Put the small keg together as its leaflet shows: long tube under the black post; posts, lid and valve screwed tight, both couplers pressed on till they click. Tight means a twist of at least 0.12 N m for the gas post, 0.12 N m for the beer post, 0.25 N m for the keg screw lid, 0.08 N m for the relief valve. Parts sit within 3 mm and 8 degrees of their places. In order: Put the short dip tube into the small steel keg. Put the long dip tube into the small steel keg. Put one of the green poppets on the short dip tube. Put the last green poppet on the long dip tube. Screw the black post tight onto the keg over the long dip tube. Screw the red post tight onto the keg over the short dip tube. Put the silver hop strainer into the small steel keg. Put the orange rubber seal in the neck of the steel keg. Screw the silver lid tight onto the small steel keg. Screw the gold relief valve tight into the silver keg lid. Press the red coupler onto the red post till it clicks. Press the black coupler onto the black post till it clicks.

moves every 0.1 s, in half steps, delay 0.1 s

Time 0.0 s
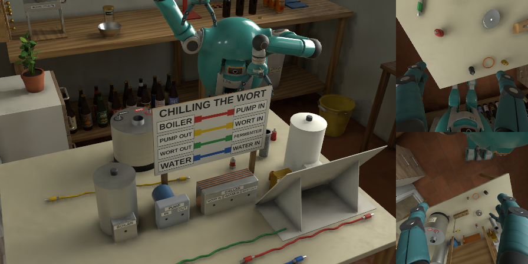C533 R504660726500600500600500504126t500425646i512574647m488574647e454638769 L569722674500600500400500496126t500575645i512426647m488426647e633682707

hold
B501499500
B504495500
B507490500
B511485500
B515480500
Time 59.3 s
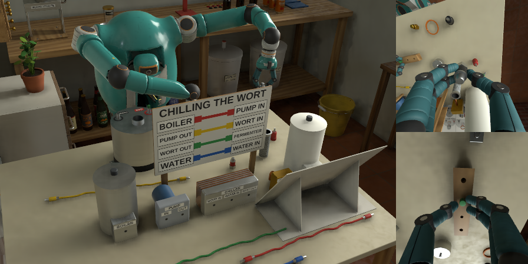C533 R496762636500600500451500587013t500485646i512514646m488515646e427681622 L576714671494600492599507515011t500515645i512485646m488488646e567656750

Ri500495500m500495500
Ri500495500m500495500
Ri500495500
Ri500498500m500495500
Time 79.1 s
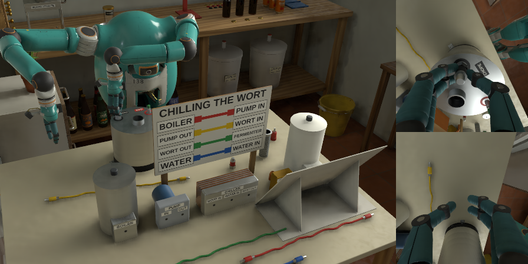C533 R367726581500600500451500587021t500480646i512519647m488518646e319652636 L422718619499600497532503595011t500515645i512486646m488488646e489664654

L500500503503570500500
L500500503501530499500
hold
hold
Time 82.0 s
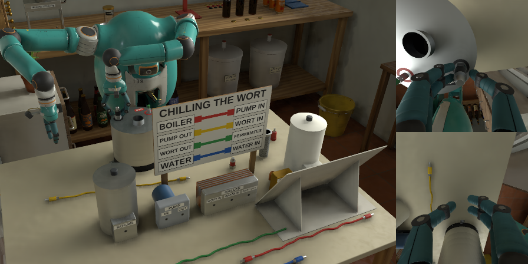C533 R367726581500600500451500587021t500480646i512519647m488518646e319652637 L421718618500600500405500469026t500522645i512479647m488479647e487663654

L501498499500394500500
L501498499500394500500
L501500499500396500500
L501500499500394500500
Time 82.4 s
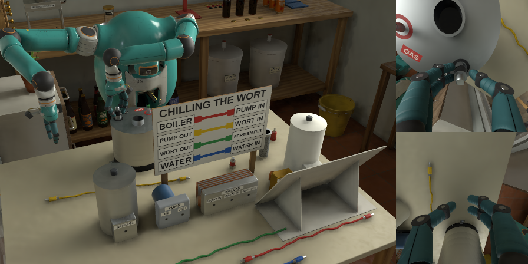C533 R367726581500600500451500587021t500480646i512519647m488518646e319652637 L422718618500600500454500411026t500522645i512479647m488479647e487661654

L503500500501394499500e500502500
L503498500501394499500
L501500499500394500500
L501500499500394500500
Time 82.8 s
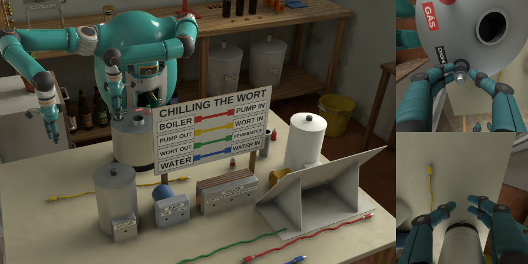C533 R367726581500600500451500587021t500480646i512519647m488518646e319652636 L422718618500600500531500405026t500522645i512479647m488479647e487661654

L501502501500396500500
L501500501500396500500t500496500i500504500m500505500
L501500501500394500500t500490500i500511500
L503500503500402500500t500490500m500505500
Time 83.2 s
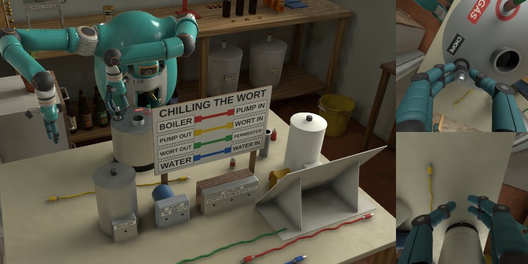C533 R367726581500600500451500587021t500480646i512519647m488518646e319652637 L422718618500600500589500454025t500521645i512479647m488480647e488660654

L500500503500438500500t500495500i500505500m500505500
Lt500501500i500499499m500505500
L497502500500500500500t500496498i500505498m500502499
L499502501500510500500t500489496i500509497m500506498
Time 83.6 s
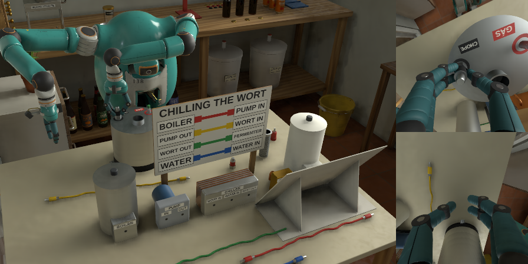C533 R367726581500600500451500587021t500480646i512519647m488518646e319652637 L423718618500600500600500499014t500516646i512485647m488485647e488658654

L500502500500546500500t500485494i500512496m500507496
L501502499500584500500i500510497m500507497
L499500499500602500500
L499500499500606500500i500511496m500508497
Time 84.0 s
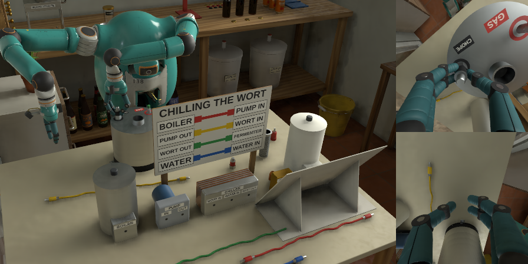C533 R367726581500600500451500587021t500480646i512519647m488518646e319652637 L423718618500600500594500467013t500515646i512485647m488485647e488659654

L499500499500606500500
L499500499500606500500t500486494i500512495m500510496
L499500499500606500500t500488495i500511496m500508497
L497500500500606500500
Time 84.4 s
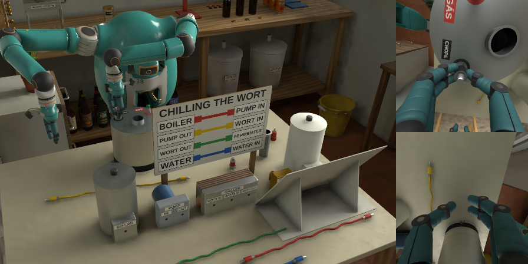C533 R367726581500600500451500587021t500480646i512519647m488518646e319652636 L422718618500600501544501410012t500515646i512485647m488485647e487660654

L497500500497606500500t500486494i500512496m500510496
L497500500499606501500t500484493i500513495m500511495
L499500499500606500500t500483492i500515494m500512495
L499500499500606500500
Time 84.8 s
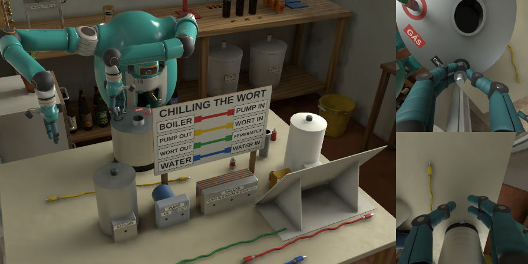C533 R367726581500600500451500587021t500480646i512519647m488518646e319652637 L422718618500600500467500405012t500514646i512485647m488485647e487661654

L499502501499606501500t500486494i500513495m500511496
L500502500499606501500t500485493i500514495m500512495
L500502500499606501500t500484493i500515495m500513495
L500502500500606500500e504512499
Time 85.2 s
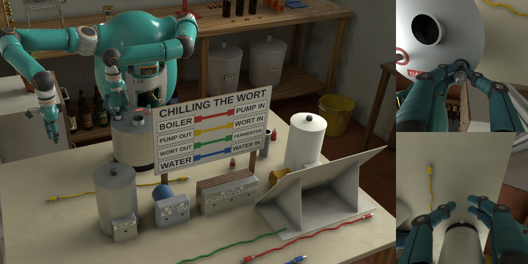C533 R367726581500600500451500587021t500480646i512519647m488518646e319652637 L421718618500600500410500456012t500514645i512485647m488485647e487662654

L501502501500606500500
L501502501501604501500
L501502501500606503500
L501502501500606503500
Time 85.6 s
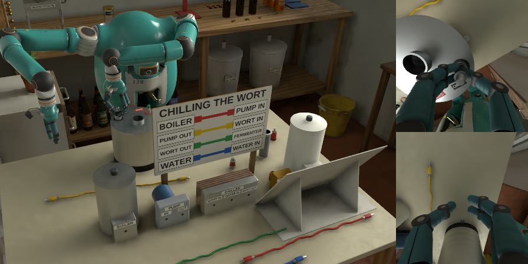C533 R367726581500600500451500587021t500480646i512519647m488518646e319652636 L421718619501600500405501532012t500514645i512485647m488485647e487663654

L501502501500606500500
L501502501500606500500
L501500501501606501500
L501500501503606500500
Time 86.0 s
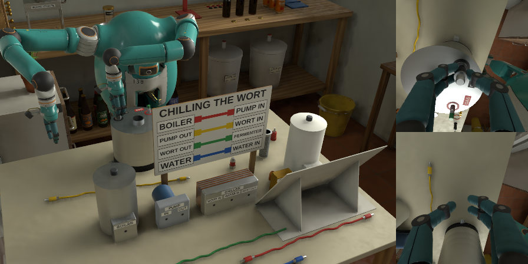C533 R367726581500600500451500587021t500480646i512519647m488518646e319652636 L422719619500600499456501590012t500514645i512485647m488485647e488663654

L503500500501606499500t500486494i500513495m500511495
L501500499500606500500t500488495i500511496m500509496
L501500499501606501500
L500500500501598501500t500486495i500512496m500510496
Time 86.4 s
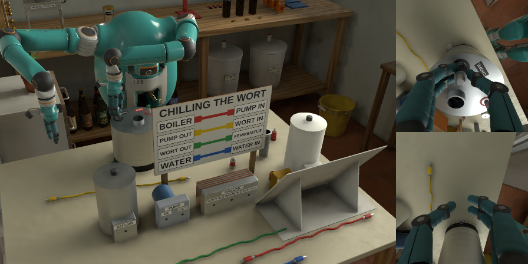C533 R367726581500600500451500587021t500480646i512519647m488518646e319652636 L422719619500600500532500595012t500514645i512485647m488485647e489664654

L499500499501562499500t500488495i500511496m500509496
L497500500501524499500
hold
L499500501500500500500t500486494i500512496m500510496
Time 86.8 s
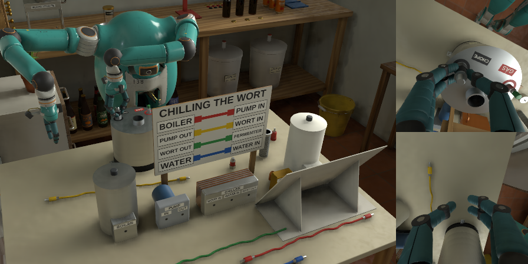C533 R367726581500600500451500587021t500480646i512519647m488518646e319652636 L422719619500600500571500570012t500515646i512486647m488485646e488664654

Lt500485493i500513495m500511495
Lt500483492i500514494m500513495
Lt500487495i500511496m500510496
Lt500496499i500504499m500503499
L499500501500502500500t500501500i500499500m500499500
Lt500502500i500498500m500498500
L497500500500496500500t500503500i500496500m500496500
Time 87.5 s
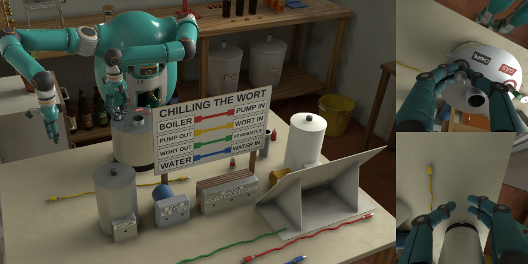C533 R367726581500600500451500587021t500480646i512519647m488518646e319652637 L422719619500600500572500569013t500515646i512485647m488485647e489664654

L499500499500458500500t500504500i500495500m500495500
L500500500500418500500t500506500i500494500m500493500
L500500500500396500500i500496499m500497500
L499500499500394500500t500502499i500498499m500499500e496504501
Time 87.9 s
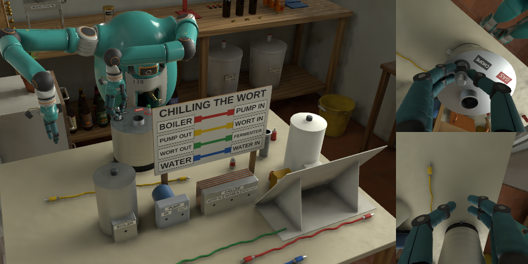C533 R367726581500600500451500587021t500480646i512519647m488518646e319652637 L422719619500600500548500588023t500520646i512480647m488480647e488664654

L499500499500394500500
L499500501500392500500
L499500501500392500500
L499498499500394500500
